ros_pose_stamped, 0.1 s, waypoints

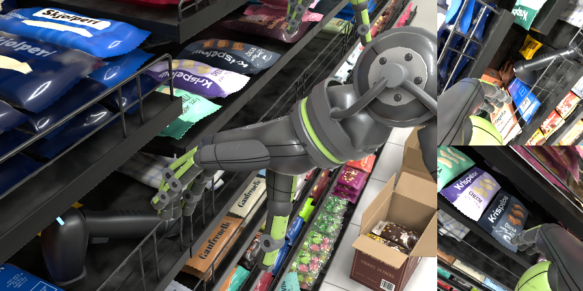R 360 10 1312, 0 0 -100, 100 0 0, 96, tips 15 -12 123, 21 106 124, 4 106 125, -13 107 122, -28 104 102. L 326 418 1255, 15 29 -94, -98 16 -11, 85, tips 15 1 125, 21 -97 126, 4 -100 125, -12 -99 122, -28 -99 105. Camera 171 727 1581, 39 -74 -55, -88 -47 0
right_pose: {position: {x: 0.3601, y: 0.0097, z: 1.3124}, orientation: {x: -0.708, y: -0.706, z: 0.000, w: 0.000}}
right_gripper: {position: 0.0960}
right_thumb: {thumb_x: 0.0149, thumb_y: -0.0119, thumb_z: 0.1231}
right_index: {index_x: 0.0211, index_y: 0.1056, index_z: 0.1242}
right_middle: {middle_x: 0.0039, middle_y: 0.1062, middle_z: 0.1253}
right_ring: {ring_x: -0.0126, ring_y: 0.1067, ring_z: 0.1216}
right_little: {little_x: -0.0282, little_y: 0.1043, little_z: 0.1022}
left_pose: {position: {x: 0.3263, y: 0.4180, z: 1.2554}, orientation: {x: -0.645, y: 0.746, z: 0.061, w: 0.155}}
left_gripper: {position: 0.0849}
left_thumb: {thumb_x: 0.0152, thumb_y: 0.0014, thumb_z: 0.1254}
left_index: {index_x: 0.0210, index_y: -0.0970, index_z: 0.1259}
left_middle: {middle_x: 0.0041, middle_y: -0.1001, middle_z: 0.1255}
left_ring: {ring_x: -0.0125, ring_y: -0.0990, ring_z: 0.1216}
left_little: {little_x: -0.0283, little_y: -0.0994, little_z: 0.1050}

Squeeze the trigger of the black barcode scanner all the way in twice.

right_pose: {position: {x: 0.3603, y: 0.0100, z: 1.3119}, orientation: {x: -0.708, y: -0.706, z: 0.000, w: 0.000}}
left_pose: {position: {x: 0.3419, y: 0.4148, z: 1.2370}, orientation: {x: -0.593, y: 0.759, z: 0.097, w: 0.250}}
left_gripper: {position: 0.0787}
left_thumb: {thumb_x: 0.0153, thumb_y: 0.0039, thumb_z: 0.1252}
left_index: {index_x: 0.0210, index_y: -0.0979, index_z: 0.1259}
left_middle: {middle_x: 0.0041, middle_y: -0.0997, middle_z: 0.1245}
left_ring: {ring_x: -0.0125, ring_y: -0.0987, ring_z: 0.1216}
left_little: {little_x: -0.0283, little_y: -0.0993, little_z: 0.1054}
